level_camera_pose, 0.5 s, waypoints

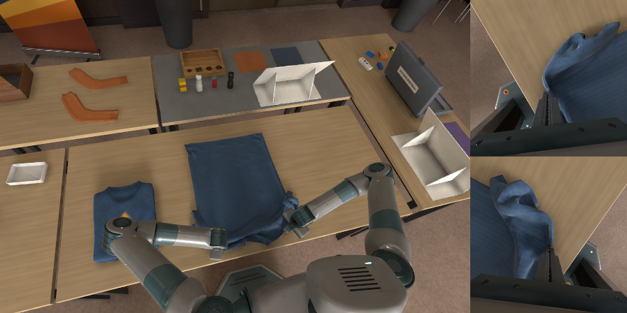R 345 1239 305, -2 100 3, 59 4 -81, 2. L 3 1239 210, 0 100 3, 8 -3 100, 3. Base. Camera 1253, 6 86 50, 100 -7 0
R586810326498600503559504419002 L501810302500600503508497600003 B500500500

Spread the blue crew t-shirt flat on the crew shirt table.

R586807326499600504554504416000 L500807303500600504502496600001
